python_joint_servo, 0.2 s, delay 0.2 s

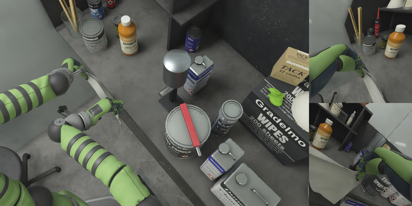R joints -37 65 55 84 -113 101 102, 479 320 184, 43 -7 -90, 90 0 44, 0, tips 14 35 146, 25 45 144, 6 46 144. L joints 5 -11 -13 124 -71 41 109, 479 524 185, 36 -7 -93, -20 -98 0, 0, tips 11 -36 145, 24 -43 145, 6 -57 143. Torso joints 501. Camera 344 -68 1182, 25 29 -92, 77 -64 0
right.servo_j([-0.652, 1.142, 0.956, 1.458, -1.968, 1.754, 1.774])
right.gripper.move(0.000)
right.move_thumb(0.014, 0.035, 0.146)
right.move_index(0.025, 0.045, 0.144)
right.move_middle(0.006, 0.046, 0.144)
left.servo_j([0.083, -0.198, -0.222, 2.159, -1.241, 0.716, 1.900])
left.gripper.move(0.000)
left.move_thumb(0.011, -0.036, 0.145)
left.move_index(0.024, -0.043, 0.145)
left.move_middle(0.006, -0.057, 0.143)
torso.move(0.501)

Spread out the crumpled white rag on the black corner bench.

right.servo_j([-0.634, 1.192, 0.918, 1.511, -2.000, 1.736, 1.858])
right.move_thumb(0.016, 0.050, 0.144)
right.move_index(0.021, 0.034, 0.139)
right.move_middle(0.006, 0.041, 0.141)
left.servo_j([0.050, -0.024, -0.225, 2.104, -1.221, 0.922, 2.047])
left.move_thumb(0.015, -0.042, 0.145)
left.move_index(0.021, -0.036, 0.142)
left.move_middle(0.006, -0.058, 0.143)
torso.move(0.500)
